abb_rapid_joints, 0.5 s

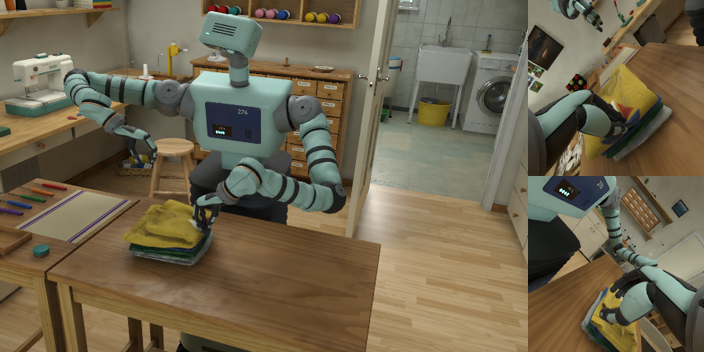R joints 58 94 -42 127 156 -61 -41, 374 -182 192, -1 26 -97, -3 97 26, 30, tips 13 18 104, 18 61 105, 3 60 105. L joints 54 35 -29 101 108 -96 -4, 488 49 80, 1 -10 -99, -4 99 -10, 0, tips 14 -32 106, 19 -43 106, 4 -41 104. Torso joints 189. Base. Camera 1472 443 689, -89 -22 -40, -26 96 5
T_ROB_R: MoveAbsJ [58.5,93.7,-41.5,126.8,155.7,-61.4,-40.6], vmax, fine, tool0;
T_ROB_R: g_MoveTo 30.3;
T_ROB_R: Set_thumb [12.9,17.7,104.4];
T_ROB_R: Set_index [18.0,60.8,105.0];
T_ROB_R: Set_middle [3.2,60.4,105.0];
T_ROB_L: MoveAbsJ [54.1,34.6,-28.8,101.3,108.3,-95.8,-4.0], vmax, fine, tool0;
T_ROB_L: g_MoveTo 0.0;
T_ROB_L: Set_thumb [13.6,-31.9,105.7];
T_ROB_L: Set_index [18.5,-42.9,105.8];
T_ROB_L: Set_middle [3.8,-41.0,104.2];
Set_torso [189.2];
Set_base [0.0,0.0,0.0];

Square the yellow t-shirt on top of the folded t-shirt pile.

T_ROB_R: g_MoveTo 30.6;
T_ROB_R: Set_thumb [12.9,17.8,104.4];
T_ROB_R: Set_index [18.0,60.6,105.0];
T_ROB_R: Set_middle [3.2,60.4,105.1];
T_ROB_L: MoveAbsJ [53.8,34.7,-28.7,101.2,108.2,-95.7,-4.4], vmax, fine, tool0;
T_ROB_L: Set_thumb [14.5,-50.7,98.8];
T_ROB_L: Set_index [16.5,-30.8,101.4];
T_ROB_L: Set_middle [3.9,-38.9,103.1];
Set_base [0.0,-0.1,0.0];
